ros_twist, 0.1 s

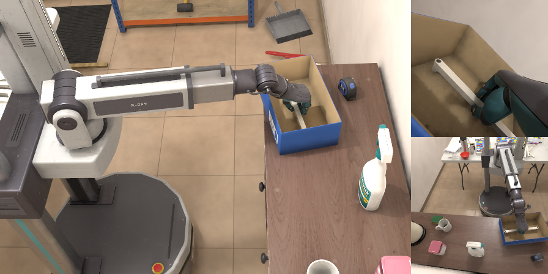R 726 159 39, 3 1 -100, 93 37 4, 10, tips 16 35 122, 21 60 122, 4 58 123, -12 56 119, -28 57 108. Camera 582 -917 1278, -10 61 -79, 99 5 -9

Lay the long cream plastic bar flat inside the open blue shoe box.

twist: {linear: {x: -0.004, y: 0.002, z: -0.003}, angular: {x: 0.00, y: 0.00, z: 0.00}}
gripper: {position: 0.000}
thumb: {thumb_x: 0.000, thumb_y: 0.000, thumb_z: 0.000}
index: {index_x: 0.000, index_y: 0.000, index_z: 0.000}
middle: {middle_x: 0.000, middle_y: 0.000, middle_z: 0.000}
ring: {ring_x: 0.000, ring_y: 0.000, ring_z: 0.000}
little: {little_x: 0.000, little_y: 0.000, little_z: 0.000}
